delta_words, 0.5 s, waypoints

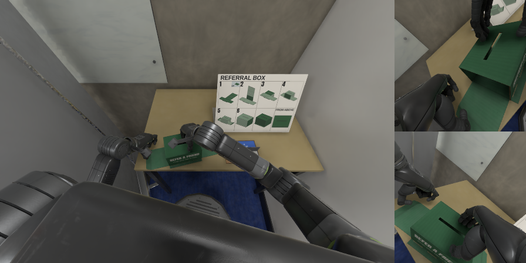R -50 514 295, -16 99 -3, -36 -3 93, 57, tips 15 11 124, 21 83 125, 4 84 125, -13 84 122, -28 86 109. L -221 583 291, 5 100 -5, -27 -3 -96, 28, tips 17 -17 107, 16 -77 107, 6 -43 74, -10 -40 66, -21 -39 59. Base. Head 14 55. Camera 1421, 0 83 56, 100 0 0

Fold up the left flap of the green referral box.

R left 1 down 3 near 1 tipaway 0 close 6t504504501i500500499m499498501r500500500l500500500 L left 10 down 39 away 5 tipnear 3 ccw 4 tipleft 5 close 1t500500500i500500500m500500500r500500500l500500500 B500500500
